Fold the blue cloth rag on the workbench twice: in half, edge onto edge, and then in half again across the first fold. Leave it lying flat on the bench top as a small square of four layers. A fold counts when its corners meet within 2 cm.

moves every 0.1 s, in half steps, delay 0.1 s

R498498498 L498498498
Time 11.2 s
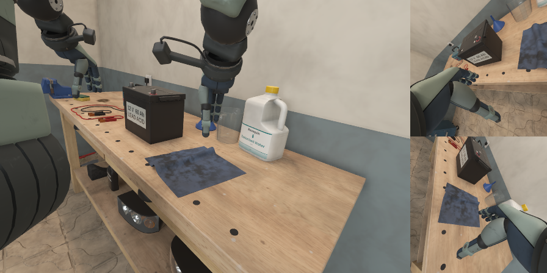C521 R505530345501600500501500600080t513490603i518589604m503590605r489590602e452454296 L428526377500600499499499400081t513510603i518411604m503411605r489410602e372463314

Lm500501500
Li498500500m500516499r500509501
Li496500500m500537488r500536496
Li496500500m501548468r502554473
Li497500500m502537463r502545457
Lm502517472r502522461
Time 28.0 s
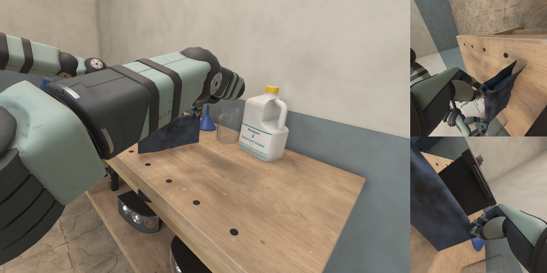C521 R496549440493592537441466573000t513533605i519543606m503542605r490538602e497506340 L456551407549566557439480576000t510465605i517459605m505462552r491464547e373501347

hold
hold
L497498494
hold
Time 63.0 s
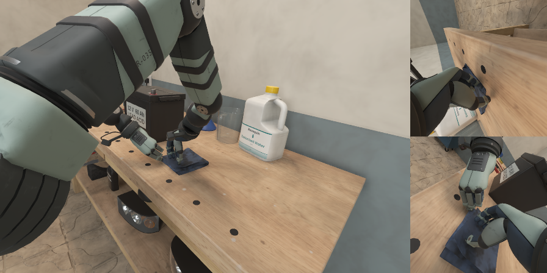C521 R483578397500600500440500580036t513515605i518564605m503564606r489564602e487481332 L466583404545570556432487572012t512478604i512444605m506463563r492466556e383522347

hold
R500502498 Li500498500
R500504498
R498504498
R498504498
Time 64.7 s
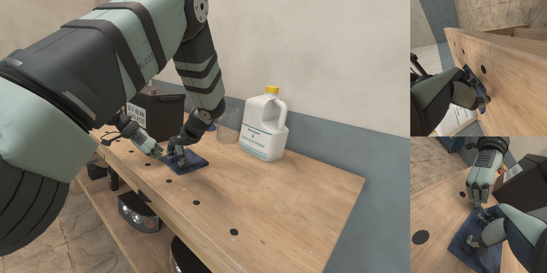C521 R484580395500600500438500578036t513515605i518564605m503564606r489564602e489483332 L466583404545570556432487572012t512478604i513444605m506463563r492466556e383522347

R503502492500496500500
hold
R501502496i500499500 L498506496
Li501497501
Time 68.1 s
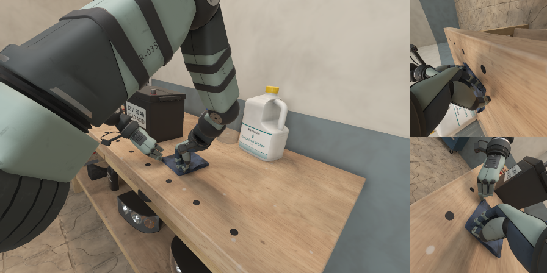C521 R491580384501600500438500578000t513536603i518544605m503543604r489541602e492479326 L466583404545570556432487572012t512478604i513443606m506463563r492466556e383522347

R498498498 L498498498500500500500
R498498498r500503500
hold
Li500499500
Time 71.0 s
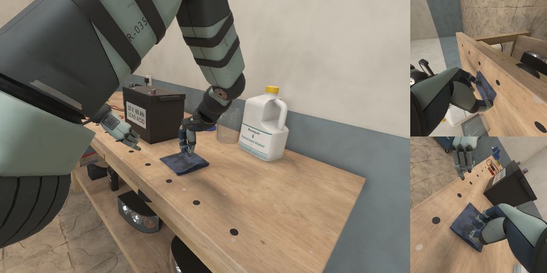C521 R493565385500600500441500581014t513526605i518553605m503553605r489553602e490471318 L450568392540573556426490566026t513487604i513434605m506463563r492466556e364492345

R517458510500514500500t500488500i500511500m500511500r500511500 L449446466480470504500t500510500i500490500e452450472
R517458508500512500500t500488500i500511500m500511500r500512500 L447444466480470502500e450454470
R517458510500512500500t500488500i500512500m500511500r500513500 L448444468480472502500
R520458512500512500500t500488500i500512500m500512500r500513500 L450446470480472504500
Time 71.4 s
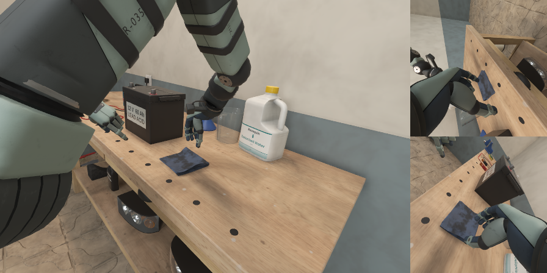C521 R498555388500600500450500586044t512511605i518568606m503568605r489567602e489469315 L438555384525583551412497548047t513501604i512420606m506463563r492466556e354480338

R519460510500512500500t500490500i500509500m500509500r500510500 L452450470480474504500
R515468506500510500500 L463458474484478502500
R509478505500508500500 L471470481488484501500
R502488502 L483484490
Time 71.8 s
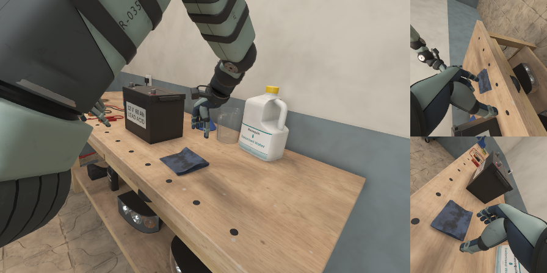C521 R502548390500600500457500590068t512498605i518580606m503580605r489581603e489467313 L428545378514589543405500531048t513502604i512419606m506463563r492466556e346472330

R500494500
hold
hold
R493510511502496498500t500501500i500499500m500498500r500499500 L498500498500500500500
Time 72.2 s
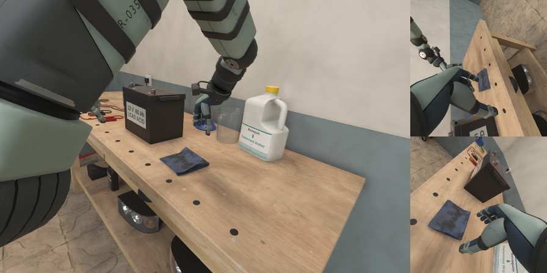C521 R503546391499600500459500591070t512497605i518580606m503580605r489581603e489467312 L426543377512591541404500528048t513502604i512419606m506463563r492466556e344470328

R489524526502494498500t500504500i500496500m500495500r500496500
R485542544500492500500t500508500i500493500m500491500r500493500
R485552556500490500500t500510500i500490500m500490500r500490500
R484558563500488500500t500509500i500496500m500495500r500491500
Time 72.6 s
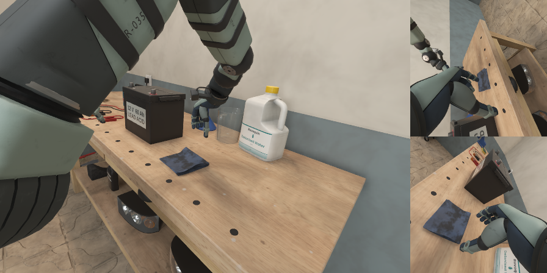C521 R502549395500600500456500590065t512500605i518578606m503577605r489579603e490471318 L426543377512591541404500528048t513502604i512419606m506463563r492466556e344470328

R482560563500486500500t500503500i500497500m500496500r500496500
R481562561502486500500t500503500i500497500r500497500
R483562557502488498500t500501500i500499500m500499500
R489558538t500506500i500497500m500498500
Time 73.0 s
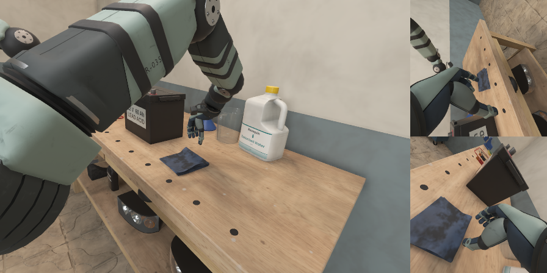C521 R498564410500600500447500585049t513508605i518571606m503569605r489570603e493485331 L426544378512591541404500528048t513502604i512419606m506463563r492466556e344470328

R496552519t500501500m500499500
R501538508t500502500i500499500
R502528504t500499500
R502522502
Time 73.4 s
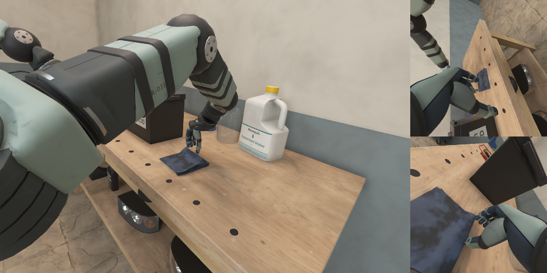C521 R497575416501600500444501583044t513512605i518568606m503568605r489569603e493495337 L426544378512591541404500528048t513502604i512419606m506463563r492466556e344470328

R502520502
R500512500
hold
hold
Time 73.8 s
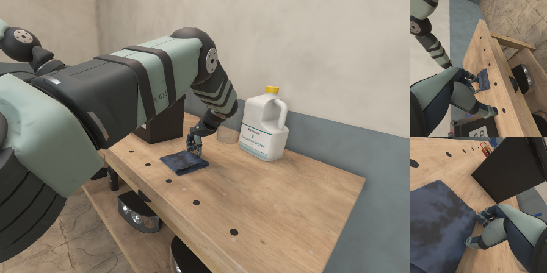C521 R498580417501600500444500583044t513511605i518568606m503568605r489569603e494499339 L426544378512591541404500528048t513502604i512419606m506463563r492466556e344470328

hold
hold
hold
R498496498
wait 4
R498502496
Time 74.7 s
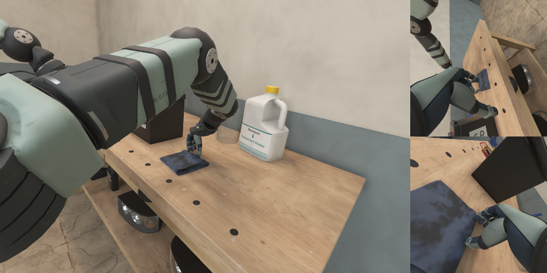C521 R498579417501600500444500583044t513511605i518568606m503568605r489569603e494499339 L426544377512591541404500528048t513502604i512419606m506463563r492466556e344470328

hold
R498504498
R498504498
hold
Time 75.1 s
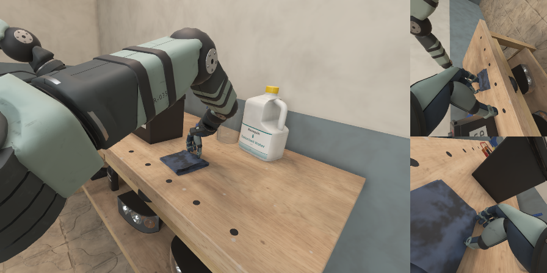C521 R498580417501600500444500583044t513511605i518568606m503568605r489569603e494499339 L426544377512591541404500528048t513502604i512419606m506463563r492466556e344470328

hold
hold
R498480498t500499499
R499460494t500497499i500502499m500502500r500502500
R500432484t500494500i500505500m500506500r500505500
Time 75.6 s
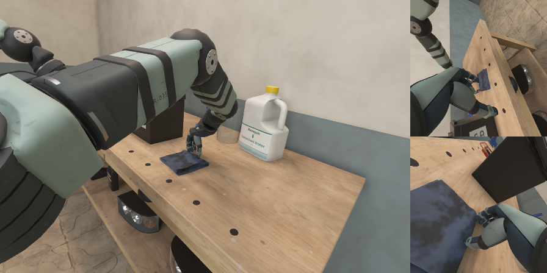C521 R498579417501600500444500583044t513511605i517568606m503568605r489569603e494499339 L426544378512591541404500528048t513502604i512419606m506463563r492466556e344470328

R504414467500504500500t500492500i500508500m500509500r500509500
R508408449500510500500t500490500i500510500m500511500r500510500
R512414432500514500500t500492500i500508500r500508499
R515420426498516502500
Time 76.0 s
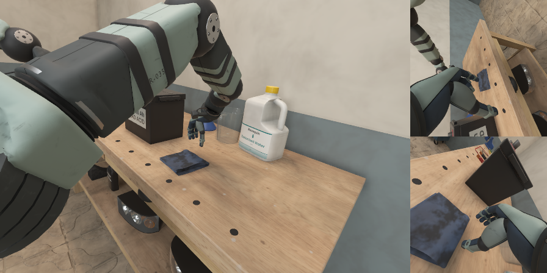C521 R499564411501600500447500585060t512503604i518576605m503576605r489577603e493486331 L426544378512591541404500528048t513502604i512419606m506463563r492466556e344470328

R515428428498514502500
R513444442498512500500
R507460459500508500500
R501478478500504500500
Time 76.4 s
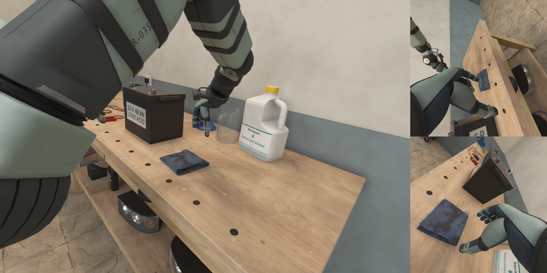C521 R503549397500600500456500590070t512498604i518581605m503580605r489581602e491471318 L426543377512591541404500528048t513502604i512419606m506463563r492466556e344470328

hold
hold
hold
R489512493500496500500t500502500i500499500m500498500r500497500
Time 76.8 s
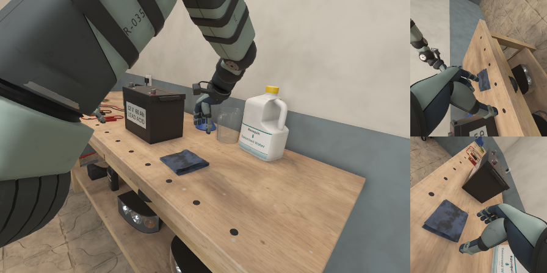C521 R503546395500600500458500591070t512498604i518581605m503580605r489581602e490469315 L426544378512591541404500528048t513502604i512419606m506463563r492466556e344470328

R476530489500490500500t500506500i500495500m500495500r500494500
R464548484500484500500t500509500i500492500m500491500r500491500
R455560481500480500500t500510500i500490500m500490500r500489500
R451568478500478498500t500511500i500489500m500489500r500489500
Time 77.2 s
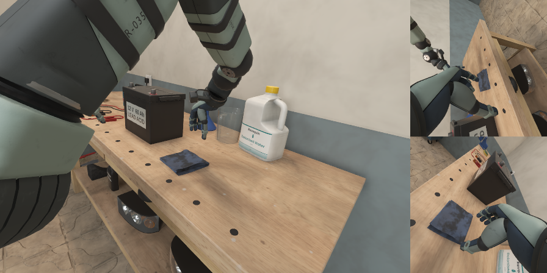C521 R500551393500600500454500589064t512501605i518578605m503577605r489577602e490470317 L426544377512591541404500528048t513502604i512419606m506463563r492466556e344470328

R451570478500478498500t500511500i500489500m500489500r500489500
R459570481500482500500t500511500i500489500m500488500r500489500
R472568483500488500500t500510500i500489500m500488500r500488500
R486556486t500510500i500488500m500488500r500488500
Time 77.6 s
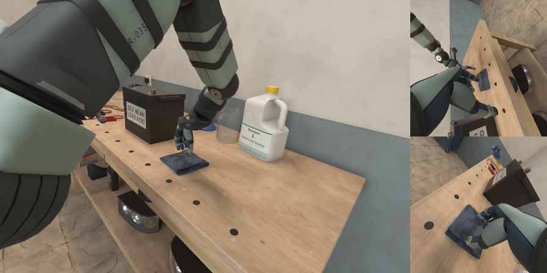C521 R491565389501600499441501580038t513514605i518565606m503564605r489564602e489474323 L426544378512591541404500528048t513502604i512419606m506463563r492466556e344470328

R498540486t500510500m500495500r500495500
R506524485t500507500i500494500m500495500r501496500
R510516483i500496500m500497500r500497500
R510514483t500501500m500499500r500496500
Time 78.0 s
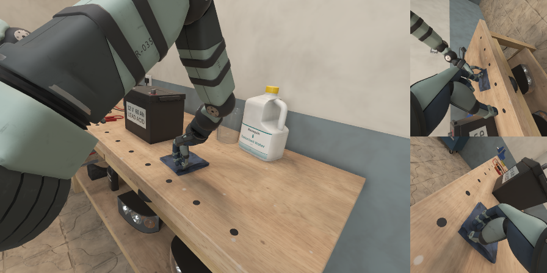C521 R489577386501600499438501578013t513526605i518552606m503552606r489552602e490478326 L426544378512591541404500528048t513502604i512419606m506463563r492466556e344470328

R510514485t500506498i500495498m500498499r500494500
R505508489t500502500i500499500m500499500r500499500
R501502494r500501500
Rt500501500i500499500r500499500
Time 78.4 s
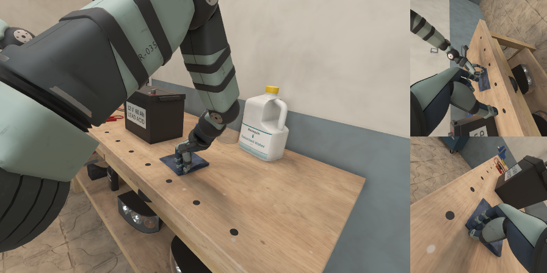C521 R491580384501600499438501578005t513530604i518547605m503550605r489547602e492479326 L426544377512591541404500528048t513502604i512419606m506463563r492466556e344470328

Rt500499500i500501500r500501500
R498498498r500501500
R498500498t500499500
R498504498
R498504498
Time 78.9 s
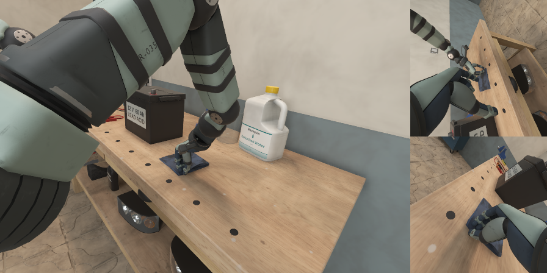C521 R491580384501600499438501578007t513529604i518549605m503550606r489549602e492479326 L426544377512591541404500528048t513502604i512419606m506463563r492466556e344470328

R498504498
R500506498
hold
R500504498500500500500
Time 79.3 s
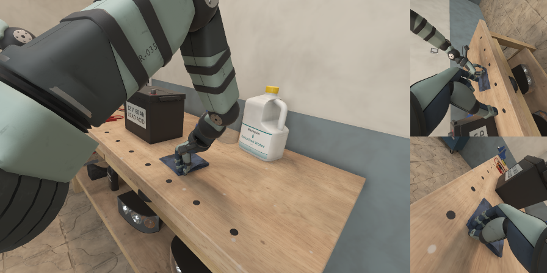C521 R491581384501600500438501578006t513529604i517548605m503549605r489549602e492480327 L426543377512591541404500528048t513502604i512419606m506463563r492466556e344470328

Ri500502501
hold
Ri500503501
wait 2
R500484498i501504501m500502500
R500464498t500498500i501506501m500504500r500502500
R504438501t500495500i500508500m500506500r500506500
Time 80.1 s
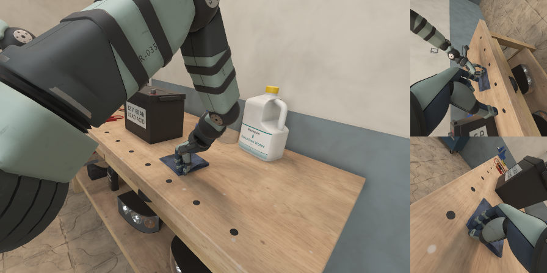C521 R491581384500600500438500578006t513529604i517548605m503549605r489549602e492479326 L426544377512591541404500528048t513502604i512419606m506463563r492466556e344470328

R509420505500502500500t500491500i500508499m500508500r500509500
R520410512500512500500t500489500i499509499m500510500r500510500
R530412516500522500500t500488500i500509500m500511500r500510500
R535418522500526500500t500488500i500510500m500511500r500511500
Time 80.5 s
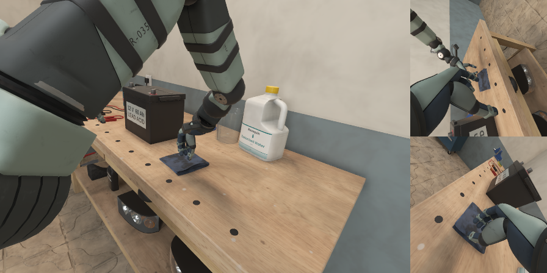C521 R493567385500600500439500579020t512524604i518557605m503556605r489556602e490472320 L426544377512591541404500528048t513502604i512419606m506463563r492466556e344470328

R535424522500524500500t500488500i500511500m500511500r500512500
R531438518500520500500t500488500i500511500m500511500r500512500
R522454511500514498500t500488500i500512500m500511500r500512500
R509474507500508498500t500490500i500509500m500510500r500510500
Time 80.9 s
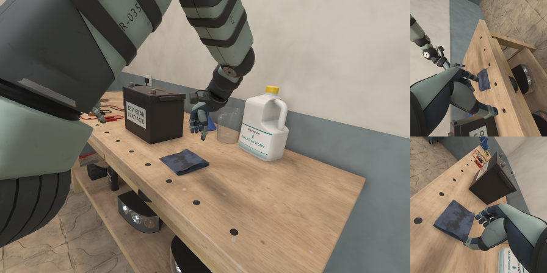C521 R501551390500600500454500589047t512510604i518569605m503569605r489570602e489468314 L426544378512591541404500528048t513502604i512419606m506463563r492466556e344470328

Ri500506500
R498498498
hold
hold
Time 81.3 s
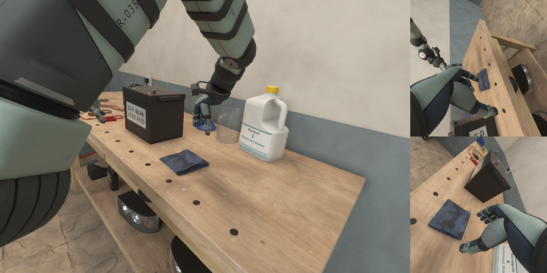C521 R503546391500600499458501591070t512498604i518580605m503581605r489581602e489467313 L426544377512591541404500528048t513502604i512419606m506463563r492466556e344470328

hold
hold
hold
hold
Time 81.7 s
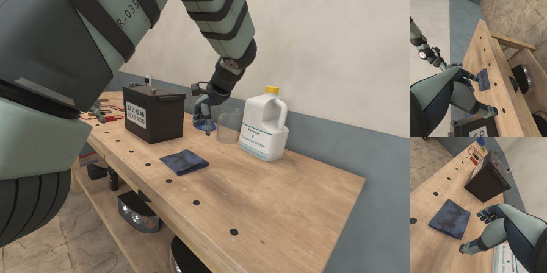C521 R503547391500600499458501591070t512498604i518581605m503581605r489581602e489467313 L426544377512591541404500528048t513502604i512419606m506463563r492466556e344470328

hold
hold
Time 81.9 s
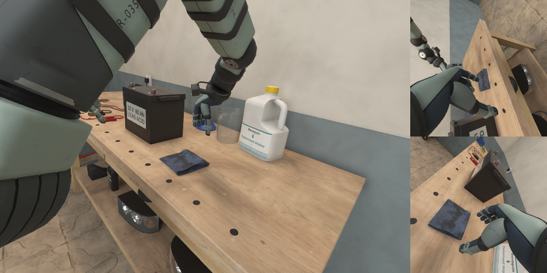C521 R503547391500600499458501591070t512498604i518581605m503581605r489581602e489467313 L426544377512591541404500528048t513502604i512419606m506463563r492466556e344470328

hold
hold
hold
hold
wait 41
done
